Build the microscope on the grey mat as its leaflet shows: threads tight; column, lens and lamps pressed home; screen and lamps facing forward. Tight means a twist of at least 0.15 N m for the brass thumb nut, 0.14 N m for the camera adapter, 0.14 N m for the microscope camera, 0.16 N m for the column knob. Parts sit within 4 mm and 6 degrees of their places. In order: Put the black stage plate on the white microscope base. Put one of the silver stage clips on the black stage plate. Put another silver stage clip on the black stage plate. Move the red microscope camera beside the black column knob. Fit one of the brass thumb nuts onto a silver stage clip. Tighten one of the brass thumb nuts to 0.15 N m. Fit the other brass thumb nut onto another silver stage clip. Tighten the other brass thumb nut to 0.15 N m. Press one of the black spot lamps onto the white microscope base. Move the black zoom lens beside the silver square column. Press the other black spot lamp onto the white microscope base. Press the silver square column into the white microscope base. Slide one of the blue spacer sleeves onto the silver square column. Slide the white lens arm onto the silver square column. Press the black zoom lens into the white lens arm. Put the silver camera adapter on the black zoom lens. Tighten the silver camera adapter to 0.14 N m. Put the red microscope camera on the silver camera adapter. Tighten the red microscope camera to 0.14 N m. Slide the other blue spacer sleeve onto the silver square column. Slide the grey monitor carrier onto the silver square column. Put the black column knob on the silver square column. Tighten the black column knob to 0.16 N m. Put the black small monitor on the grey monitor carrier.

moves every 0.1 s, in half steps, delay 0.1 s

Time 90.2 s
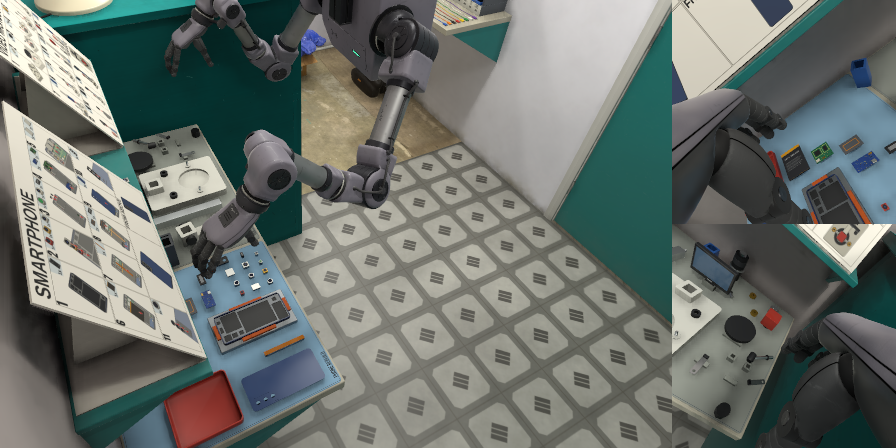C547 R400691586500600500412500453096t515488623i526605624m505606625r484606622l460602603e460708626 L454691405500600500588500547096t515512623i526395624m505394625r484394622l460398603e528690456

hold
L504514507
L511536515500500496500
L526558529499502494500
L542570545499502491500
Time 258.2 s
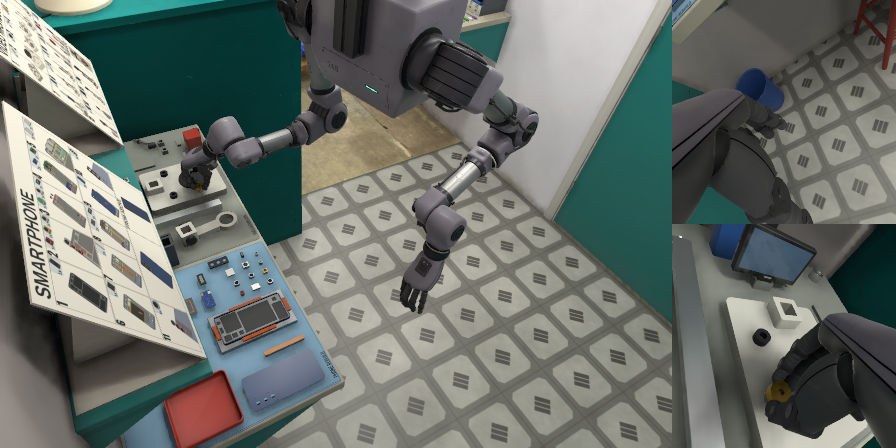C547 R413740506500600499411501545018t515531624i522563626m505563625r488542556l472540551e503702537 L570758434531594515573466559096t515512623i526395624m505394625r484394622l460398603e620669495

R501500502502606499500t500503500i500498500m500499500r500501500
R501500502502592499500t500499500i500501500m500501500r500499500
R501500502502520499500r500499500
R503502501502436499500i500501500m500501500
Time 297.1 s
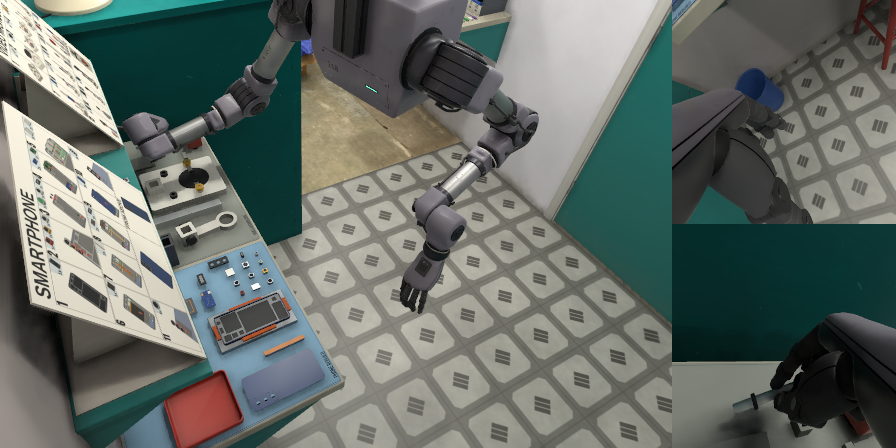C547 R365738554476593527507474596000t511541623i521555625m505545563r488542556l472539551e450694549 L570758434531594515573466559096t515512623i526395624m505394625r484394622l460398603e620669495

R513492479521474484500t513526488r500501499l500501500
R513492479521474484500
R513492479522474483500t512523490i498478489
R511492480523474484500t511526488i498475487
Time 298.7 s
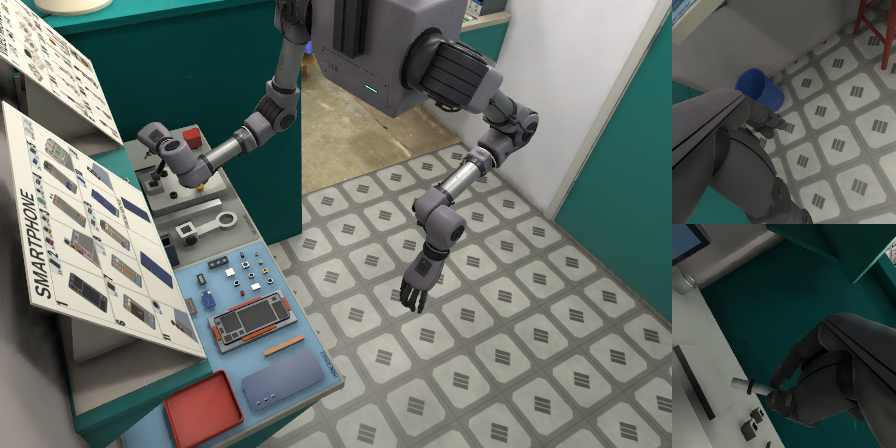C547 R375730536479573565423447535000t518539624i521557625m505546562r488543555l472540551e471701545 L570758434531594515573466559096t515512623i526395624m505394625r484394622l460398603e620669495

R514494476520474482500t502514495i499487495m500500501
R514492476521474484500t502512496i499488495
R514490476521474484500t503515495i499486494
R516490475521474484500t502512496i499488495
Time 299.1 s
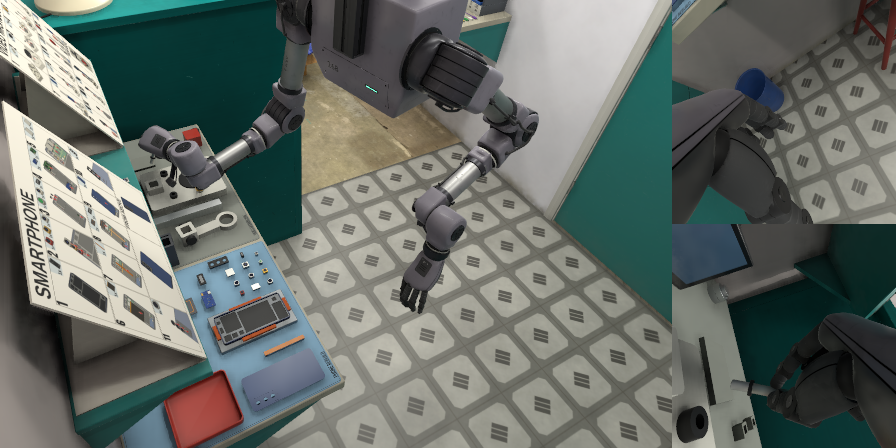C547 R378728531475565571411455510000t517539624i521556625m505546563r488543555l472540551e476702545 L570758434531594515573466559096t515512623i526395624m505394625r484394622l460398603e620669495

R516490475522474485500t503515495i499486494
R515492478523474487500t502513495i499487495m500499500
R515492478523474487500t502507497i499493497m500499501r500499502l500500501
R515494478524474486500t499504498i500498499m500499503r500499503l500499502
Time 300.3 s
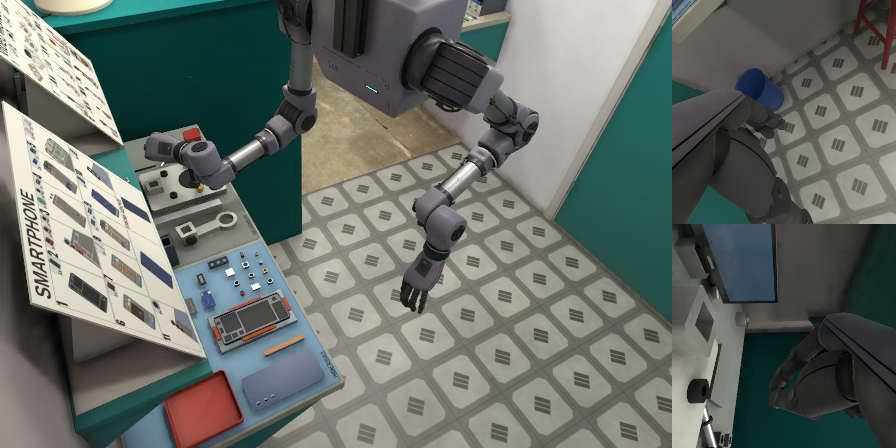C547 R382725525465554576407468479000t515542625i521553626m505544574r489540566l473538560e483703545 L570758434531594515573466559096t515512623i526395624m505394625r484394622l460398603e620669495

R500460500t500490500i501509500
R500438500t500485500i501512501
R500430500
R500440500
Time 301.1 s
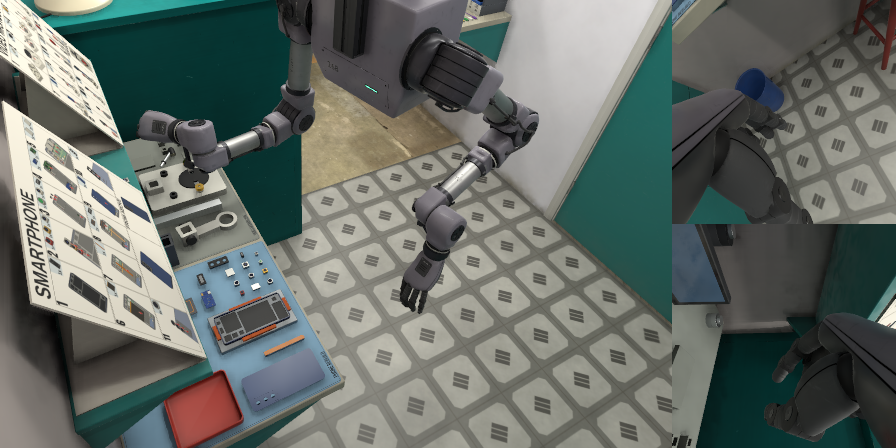C547 R382708525465554576407468479012t515528624i522565626m505544574r489540566l473538560e482703545 L570758434531594515573466559096t515512623i526395624m505394625r484394622l460398603e620669495

hold
B497501493
B489502479
B479503461
B472505447
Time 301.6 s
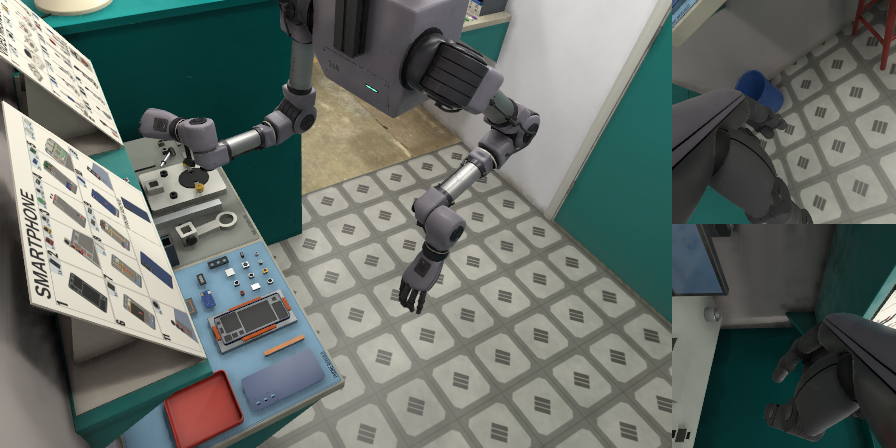C547 R385707532468554578407468484012t515528624i522565626m505544574r489540566l473538560e488703550 L569758433532594514576466556096t515512623i526395624m505394625r484394622l460398603e623669492

B469506441
B470506442
B473505449
B482503466
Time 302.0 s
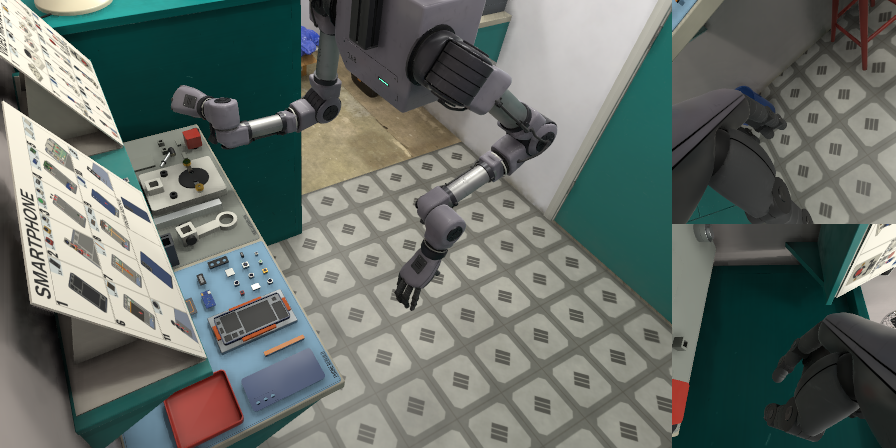C547 R405708565482554582405468500012t515528624i522565626m505544574r489540566l473538560e508703564 L568758436534594508584466542096t515512623i526395624m505394625r484394622l460398603e631669483

R496498498 B492502484
hold
hold
hold
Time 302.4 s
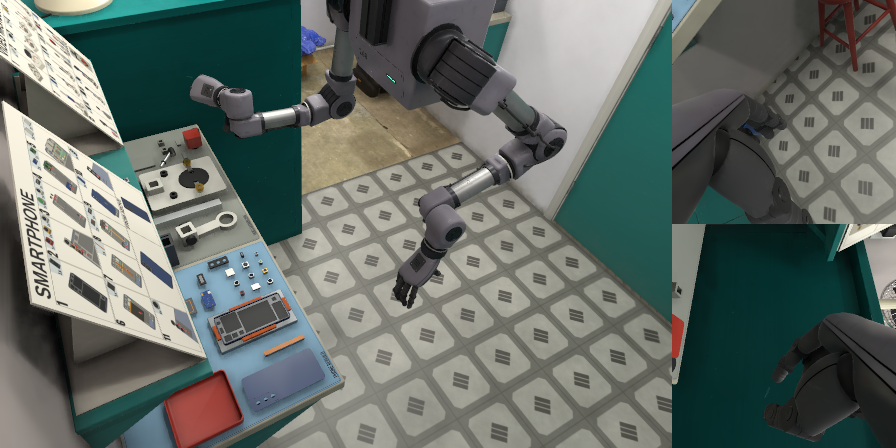C547 R410708572485554583405468504012t515528624i522565626m505544574r489540566l473538560e512703566 L568758436534594507586466538096t515512623i526395624m505394625r484394622l460398603e633669482

hold
hold
hold
R495496499500492496500t500498500i500502500
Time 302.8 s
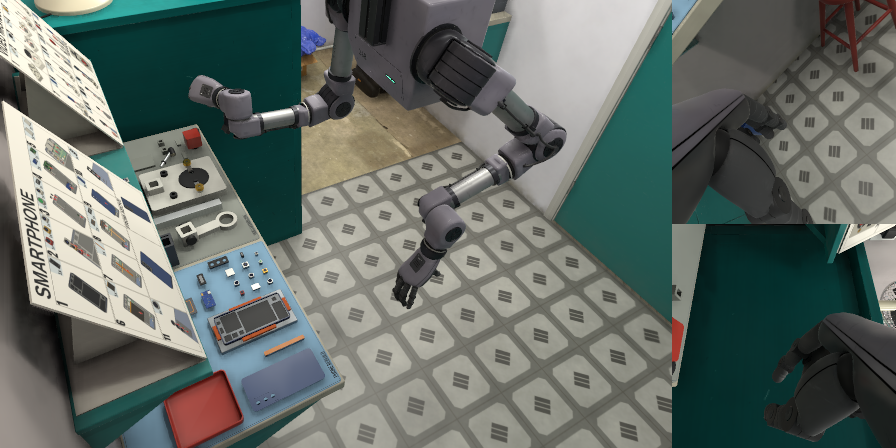C547 R410708572485554583405468504012t515528624i522565626m505544574r489540566l473538560e512703566 L568758436534594507586466538096t515512623i526395624m505394625r484394622l460398603e632669482

R487494498499484491500t500494500i500506500
R480502498500476488500t500493500i501507500
R477514497501470486500t500494500
R476522495501468486500
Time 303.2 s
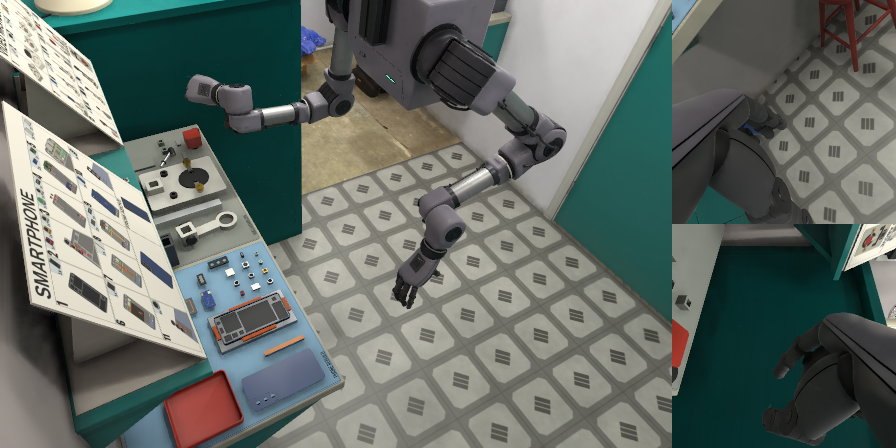C547 R406709571477555580404477488022t515521624i523572626m505544574r489540566l473538560e512702570 L568758436534594507586466538096t515512623i526395624m505394625r484394622l460398603e633669482

R477524492501466486500
R478526490500464484500
R480526489500464484500
R481526488499466487500
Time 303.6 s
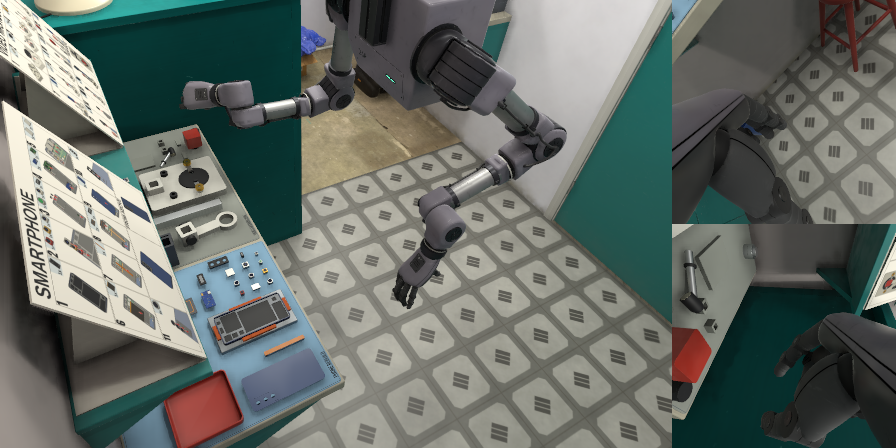C547 R401714569463558573408488463023t515520624i523573626m505544574r489540566l473538560e512701577 L568758436534594507586466538096t515512623i526395624m505394625r484394622l460398603e633669482

R483524487498466489500
R484524484498464489500
R484524484497464488500
R484522484497464488500
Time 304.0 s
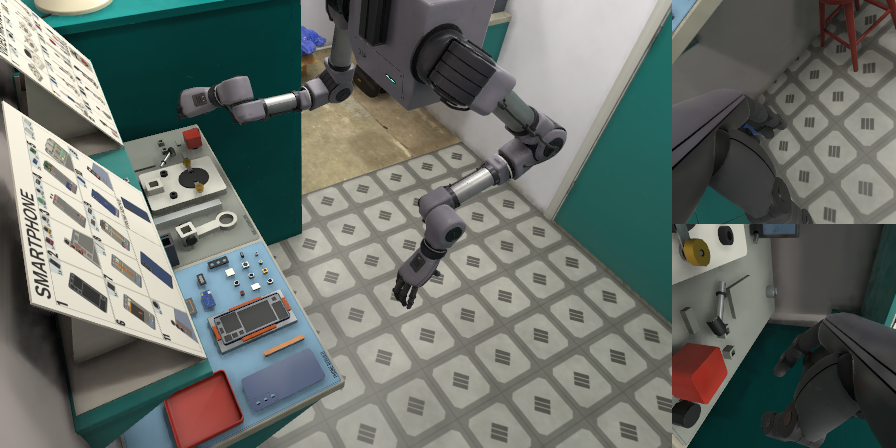C547 R396720565451562561420496440023t515520624i523573626m505544574r489540566l473538560e511699584 L568758436534594507586466538096t515512623i526395624m505394625r484394622l460398603e633669482

R484518484498464489500
R486518483497464490500
R486518483497464490500
R484516484498466489500
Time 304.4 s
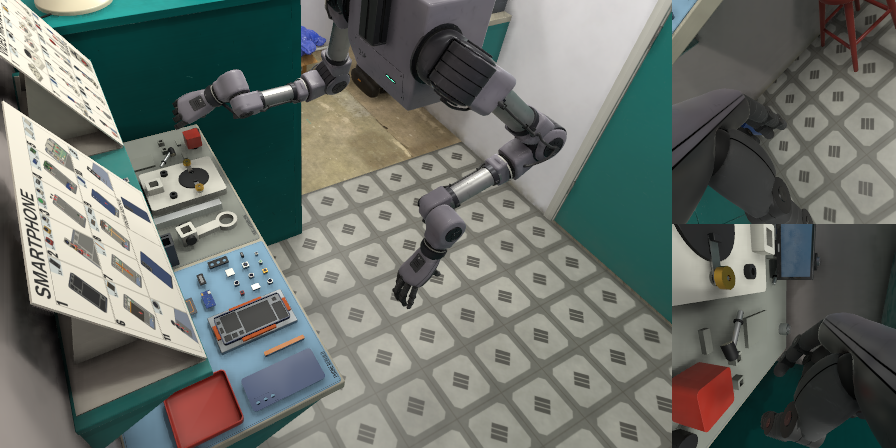C547 R393724560441567545439500421023t515520624i523573626m505544574r489540566l473538560e507695592 L568758436534594507586466538096t515512623i526395624m505394625r484394622l460398603e633669482

R482516485498466489500
R480516486498464489500
R482514489500464488500
R483514491502464487500
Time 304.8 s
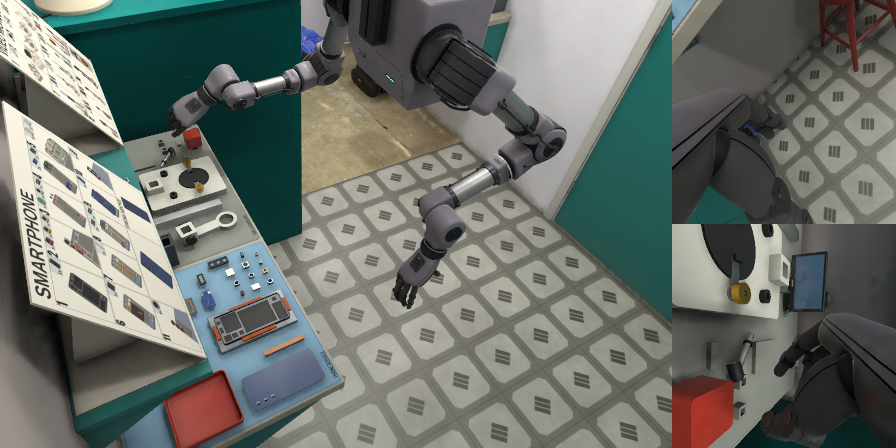C547 R389728557437572530462505408023t515520624i523573626m505544574r489540566l473538560e500691598 L568758436534594507586466538096t515512623i526395624m505394625r484394622l460398603e633669482

R485516495502466487500
R487516498502466487500
R490514499502464487500
R492512502502464487500
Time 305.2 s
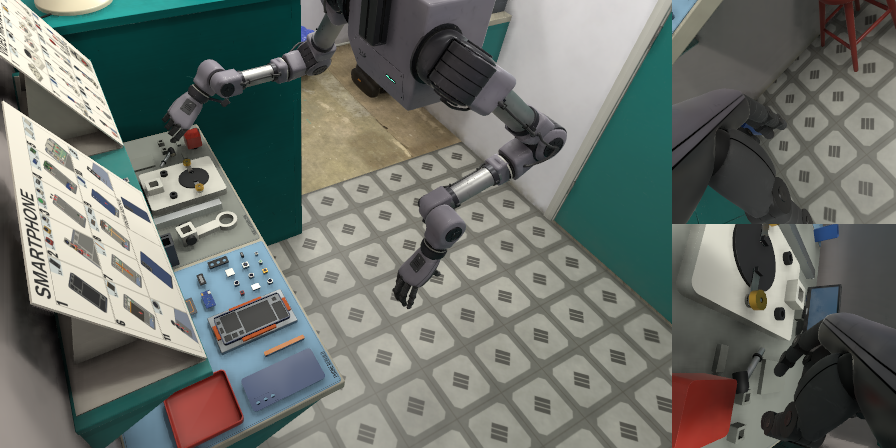C547 R386731555437577515488509401023t515520624i523573626m505544574r489540566l473538560e491686603 L568758436534594507586466538096t515512623i526395624m505394625r484394622l460398603e633669482

R496512505501464486500
R499508505499464487500
R500504504497464490500
R499500503493464492500
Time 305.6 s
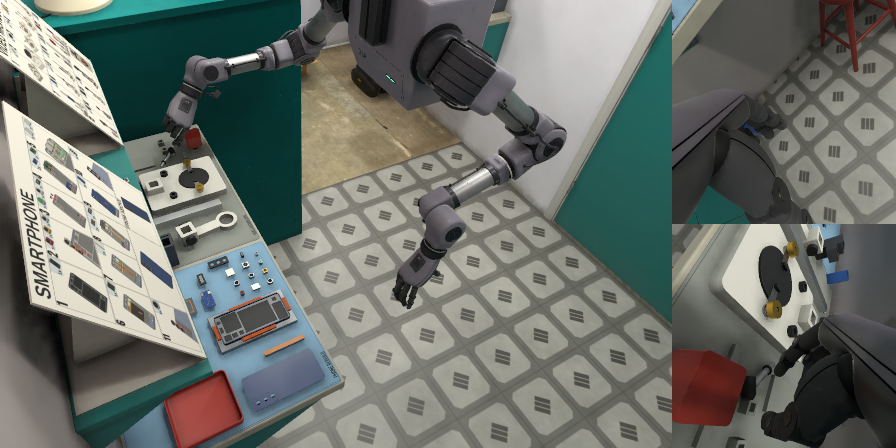C547 R385733556442581498516509402023t515520624i523573626m505544574r489540566l473538560e483680606 L568758436534594507586466538096t515512623i526395624m505394625r484394622l460398603e633669482

R497500502493466495500
R493506500492474498500
R495514496494482497500
R498510497496492498500
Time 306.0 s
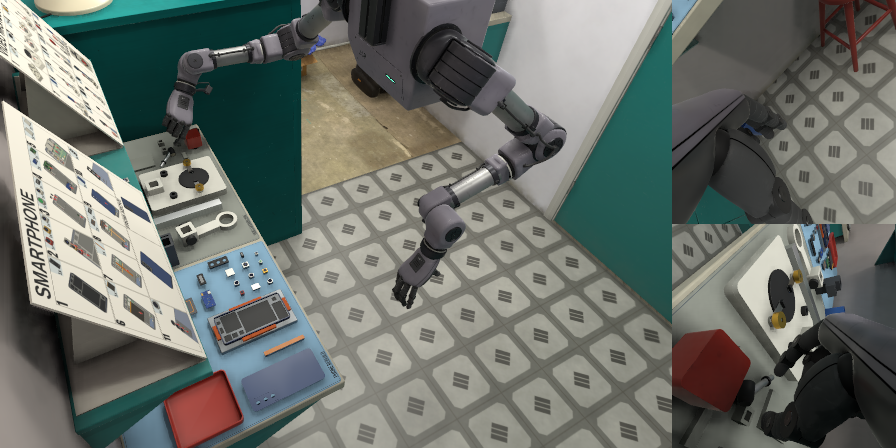C547 R384735555446582482536503407023t515520624i523573626m505544574r489540566l473538560e476678604 L568758436534594507586466538096t515512623i526395624m505394625r484394622l460398603e633669482

hold
R501500502500500500500
R500500500
R499504498
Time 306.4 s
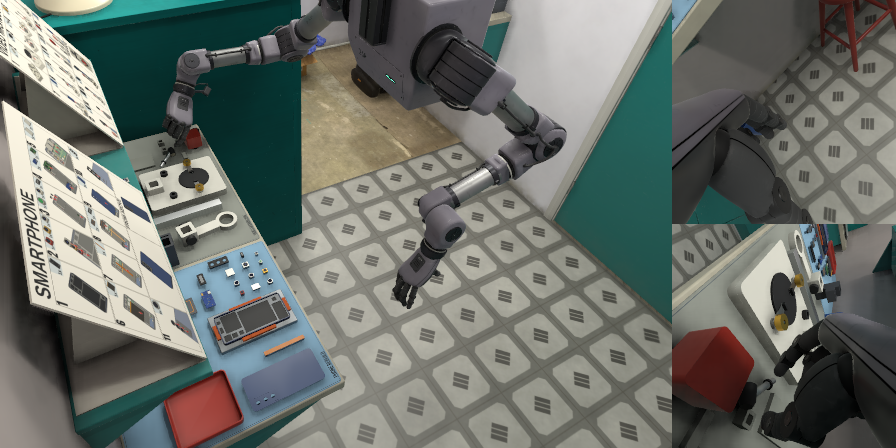C547 R384735555446582481537503407023t515520624i523573626m505544574r489540566l473538560e476678604 L568758436534594507586466538096t515512623i526395624m505394625r484394622l460398603e633669482

R494520497501500502500
R490536494
R489540493501500502500
R490534494502500503500t501502500i500497500
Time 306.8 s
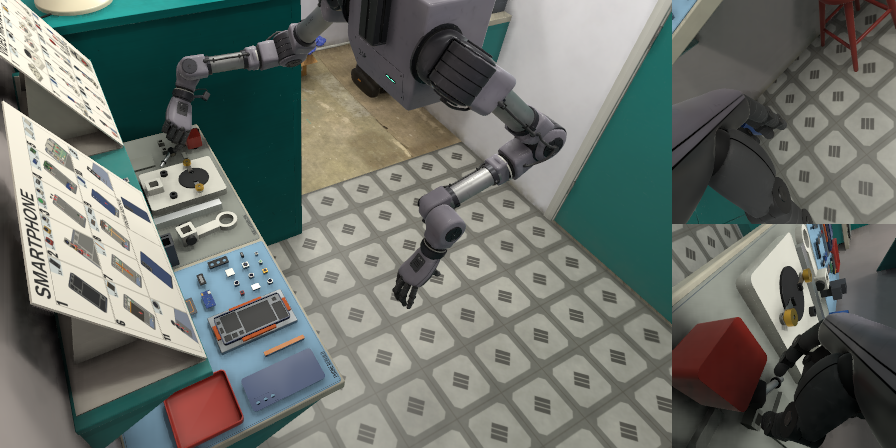C547 R382741554445582482537504407023t515520624i523573626m505544574r489540566l473538560e474681598 L568758436534594507586466538096t515512623i526395624m505394625r484394622l460398603e633669482

R494528497t500505500i499494500
R495522499
R497512499501500502500t500504500i500494499
Rt500504500i499494499
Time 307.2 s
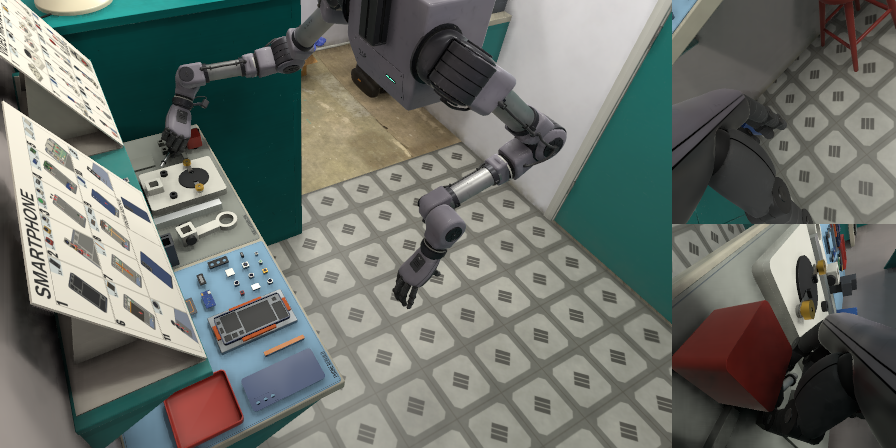C547 R381746554444581482537505407016t515525624i522567626m505544574r489540566l473538560e474683594 L568758436534594507586466538096t515512623i526395624m505394625r484394622l460398603e633669482

Ri499494500
Rt501504500
Rt501505499i500497499
Rt502516496i499487495m500500498r500500498l500500498
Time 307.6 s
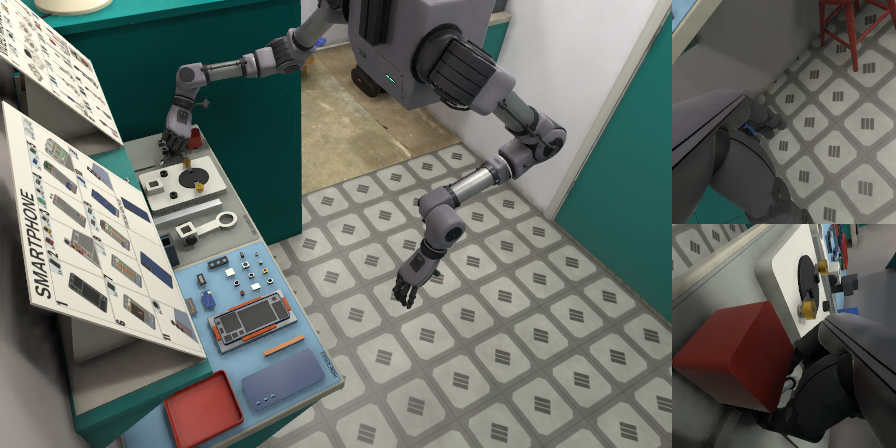C547 R381746554444581482537505407014t515525625i522563626m505544574r489540566l473538560e474683594 L568758436534594507586466538096t515512623i526395624m505394625r484394622l460398603e633669482

Rt503526491i498478489m500500497r500500497
Rt503529490i498476489m500500497l500500497
R500496496t504529490i498475489m500500497r500500497
R499476494500500500500i498476489m500500497r500500497l500500498
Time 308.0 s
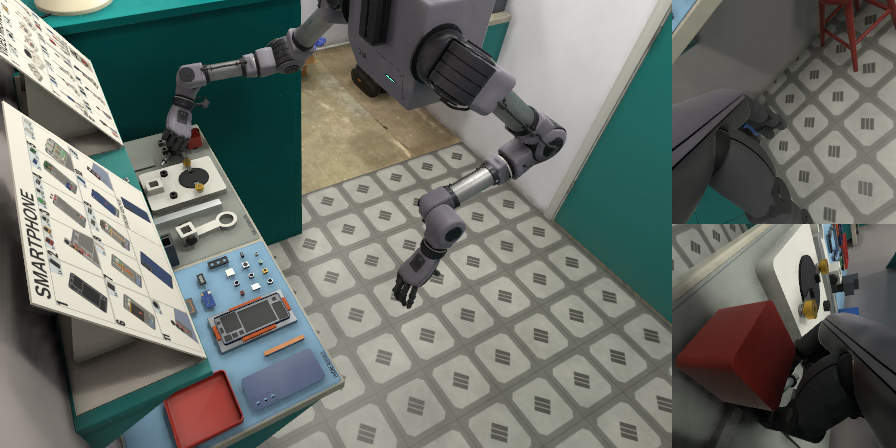C547 R381746554444581482537505407010t513527624i522561625m505544570r489540563l473538557e474683595 L568758436534594507586466538096t515512623i526395624m505394625r484394622l460398603e633669482

R497456495504498500500m500500497l500500498
R498458492515494498500i498475488m500500497r500500497l500500498
R496472484527490498500
R494482481531488498500t508527490m500500497r500501497l500501498
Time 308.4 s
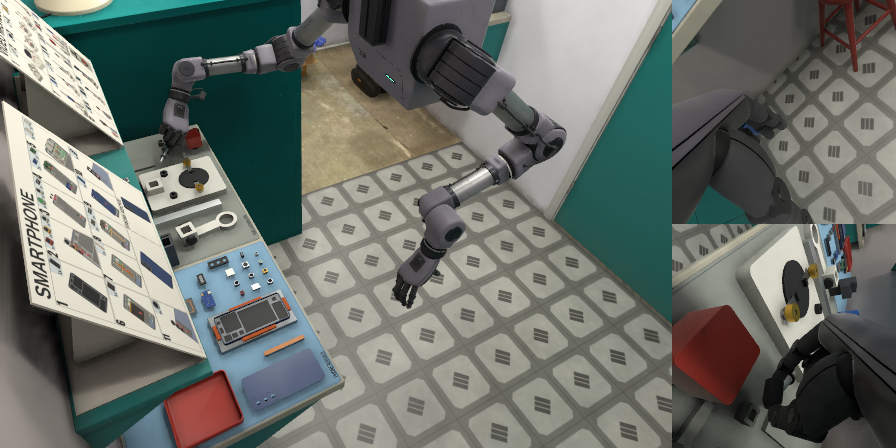C547 R381738552445583489540515410009t511528624i522561625m505544567r489540559l473538555e473683594 L568758436534594507586466538096t515512623i526395624m505394625r484394622l460398603e633669482

R493486483534490499500
R492488491536494502500m500500497r500501498l500501498
R493486492537498504500
R494484494537498504500
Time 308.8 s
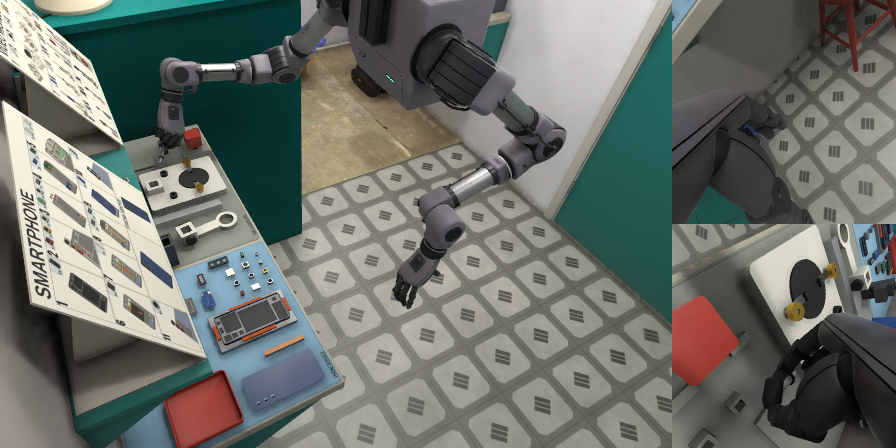C547 R379735550444583508545538419009t512528624i522562625m505544564r488541557l473539553e471687582 L568758436534594507586466538096t515512623i526395624m505394625r484394622l460398603e632669482

R494484494535498505500t508526491i498474488m500501499r500501499l500501498
R495484496536498507500
R498484497536498507500
R501484495538498506500
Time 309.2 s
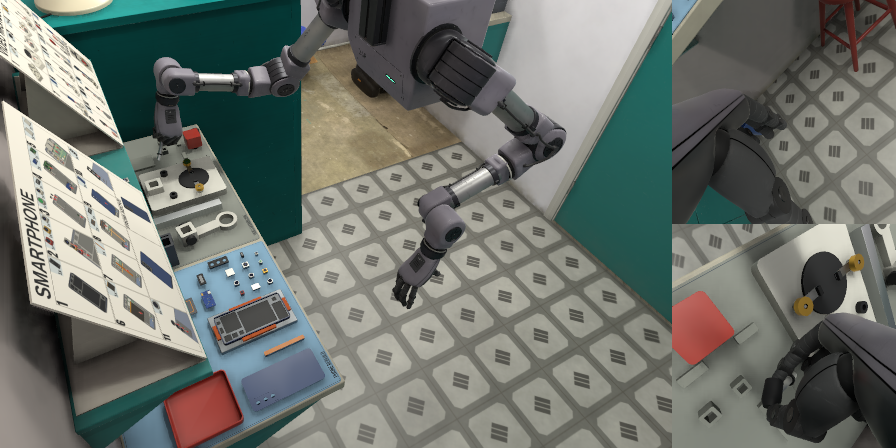C547 R378731550440575528544560433010t513528624i522562625m505545563r488542556l472540551e470690569 L568758436534594507586466538096t515512623i526395624m505394625r484394622l460398603e632669482

R504486491537500504500
R506488487536500502500
R508490482537498500500
R508492474536498495500
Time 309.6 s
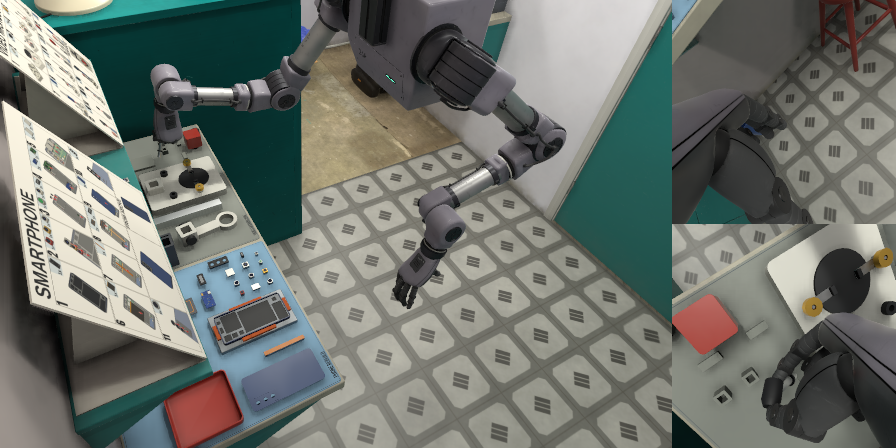C547 R379728549439564546543576452010t513528624i522562625m505545563r488542556l472540551e471691554 L568758436534594507586466538096t515512623i526395624m505394625r484394622l460398603e632669482

R509492463537498492500
R509490451535498489500
R508486442536496486500
R509482435534494487500t508527490r500501500
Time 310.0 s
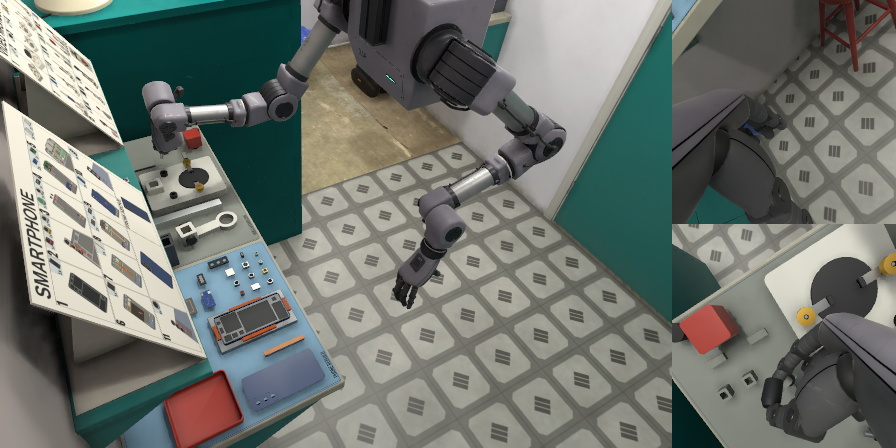C547 R381725540442555560550582474010t513528624i522562625m505545563r488542556l472540551e469687536 L568758436534594507586466538096t515512623i526395624m505394625r484394622l460398603e632669482

R509480428534492487500
R509480423532492488500
R508484426529490490500
R505504449519492494500
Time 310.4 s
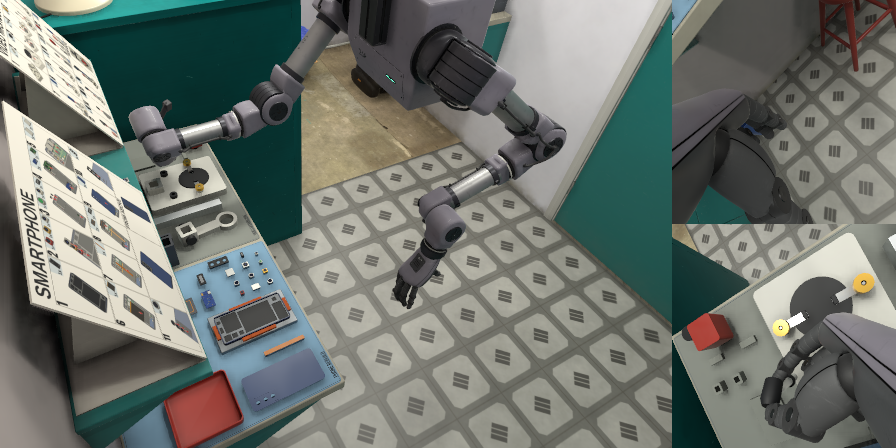C547 R383721524442544569558581497011t514528624i522562625m505545563r488543556l472540551e466677520 L568758436534594507586466538096t515512623i526395624m505394625r484394622l460398603e632669482

R504524475510496497500
R503522494
R501508497500498500500
hold
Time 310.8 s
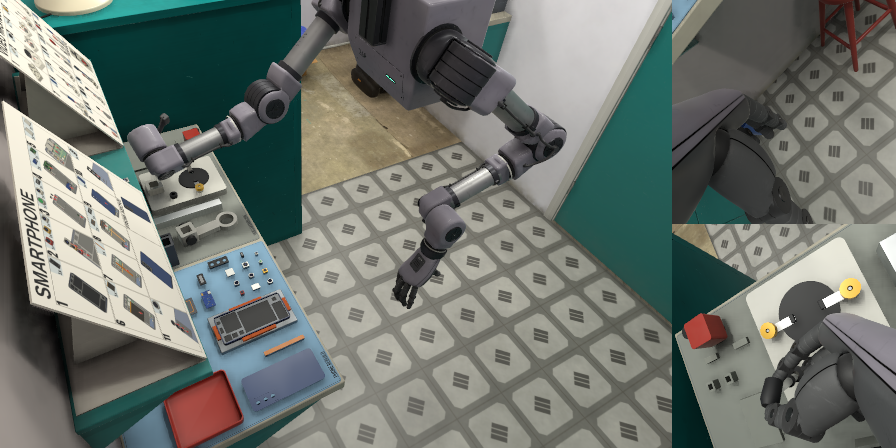C547 R384724521441541569559580502011t514528624i522562625m505545563r488543556l472540551e465674517 L568758436534594507586466538096t515512623i526395624m505394625r484394622l460398603e633669482

hold
R502502503503488501500
R506504503504478500500
R511508503504474500500
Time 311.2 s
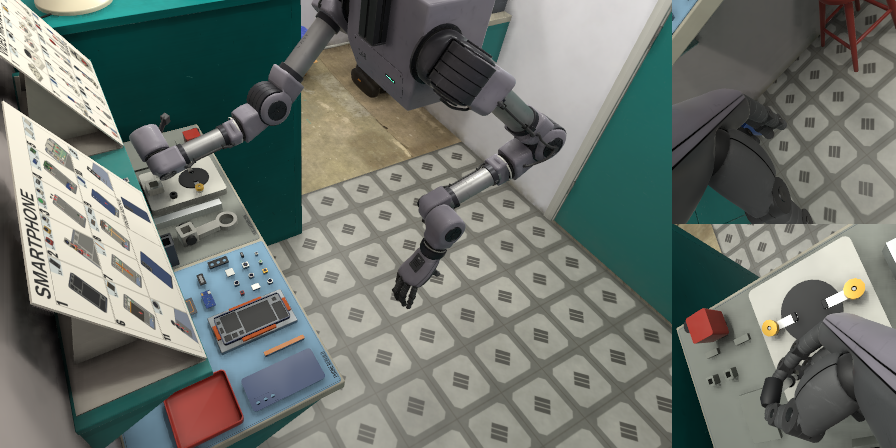C547 R384724521435540565559580509011t514528624i522562625m505545563r488543556l472540551e469678518 L568758436534594507586466538096t515512623i526395624m505394625r484394622l460398603e633669482

R505506501505476501500
R503504501503486501500
R500504500
hold
